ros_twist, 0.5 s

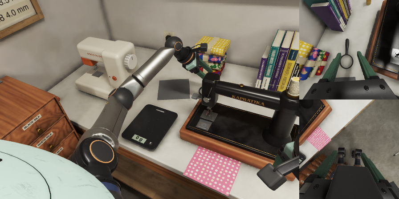R 409 37 1030, 0 0 -100, 0 -100 0, 80. L 525 620 893, 64 -5 -76, -34 -91 -22, 52. Camera 178 -86 1468, 8 75 -66, 97 -22 -14

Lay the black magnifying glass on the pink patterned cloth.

right_twist: {linear: {x: 0.000, y: 0.000, z: 0.000}, angular: {x: 0.00, y: 0.00, z: 0.00}}
right_gripper: {position: 0.080}
left_twist: {linear: {x: 0.110, y: 0.012, z: -0.107}, angular: {x: -0.16, y: -0.02, z: 0.47}}
left_gripper: {position: 0.052}
